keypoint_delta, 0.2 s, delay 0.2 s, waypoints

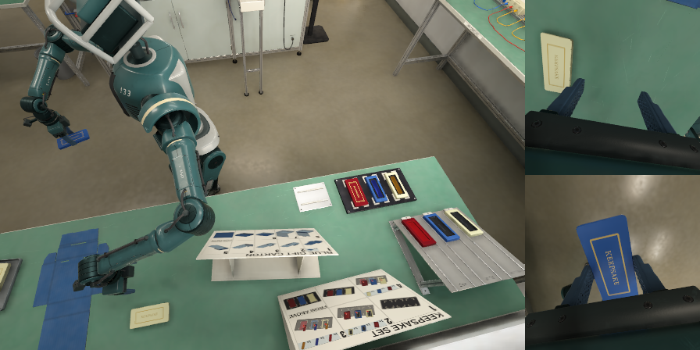R -892 904 677, 0 100 -1, -50 1 86, 60. L -438 872 73, 0 100 1, -18 -1 98, 82. Base. Camera 990, 1 88 47, 100 -1 0

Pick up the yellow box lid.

R500500499495501512505499492 L533520409501502498500500498 B500500500
